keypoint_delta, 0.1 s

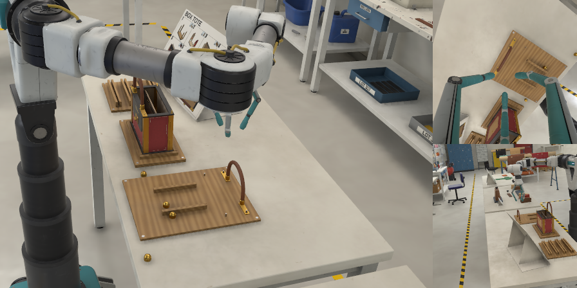R 92 705 1230, -1 100 1, -95 -1 -32, 55, tips 0 -34 199, 29 17 200, -29 16 200. Base. Camera 909, 4 53 85, 100 -8 0

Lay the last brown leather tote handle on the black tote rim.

R520543484505500501497501498t500500500i500500500m500500500
